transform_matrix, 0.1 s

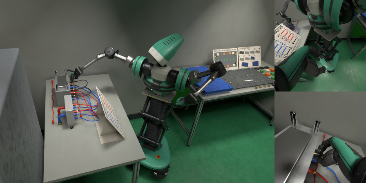R 242 -838 982, 20 -29 -94, -74 -67 5, 16, tips 13 31 124, 23 61 125, 5 63 125, -10 43 56, -22 42 51. L 254 291 1143, -35 20 -92, 32 94 9, 29, tips 15 -25 124, 24 -69 125, 7 -68 125, -10 -40 66, -21 -39 60. Base. Camera 1541 465 2093, -76 -34 -56, -45 89 8
right matrix: 0.647 -0.736 0.199 0.242 -0.679 -0.675 -0.291 -0.838 0.349 0.053 -0.936 0.982; gripper: 0.016; thumb: 0.013 0.031 0.124; index: 0.023 0.061 0.125; middle: 0.005 0.063 0.125; ring: -0.010 0.043 0.056; little: -0.022 0.042 0.051
left matrix: -0.880 0.324 -0.348 0.254 0.266 0.942 0.203 0.291 0.394 0.086 -0.915 1.143; gripper: 0.029; thumb: 0.015 -0.025 0.124; index: 0.024 -0.069 0.125; middle: 0.007 -0.068 0.125; ring: -0.010 -0.040 0.066; little: -0.021 -0.039 0.060
base: 0.000 0.000 0.000

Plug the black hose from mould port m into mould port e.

right matrix: 0.554 -0.804 0.214 0.237 -0.743 -0.594 -0.309 -0.834 0.376 0.013 -0.927 0.981; gripper: 0.019; thumb: 0.013 0.029 0.124; index: 0.023 0.062 0.125; middle: 0.005 0.064 0.125; ring: -0.010 0.043 0.055; little: -0.021 0.042 0.051
left middle: 0.007 -0.069 0.125; little: -0.021 -0.040 0.059
